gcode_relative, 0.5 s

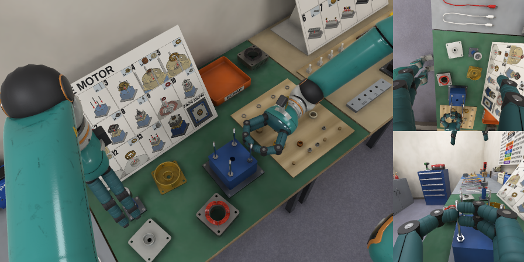R 485 -70 120, 12 99 -5, 99 -12 -3, 0, tips 0 -9 130, 12 6 130, -12 6 130. L 583 226 297, 0 0 -100, 97 -23 -1, 126, tips 0 75 145, 12 -74 147, -12 -74 147. Base. Camera 277 262 778, 44 -36 -82, -75 -65 -11

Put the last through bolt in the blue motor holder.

T1 G91 G1 X0.4 Y0.8 Z-1.4 A-0.5 B0.1 C0.1 S0.0
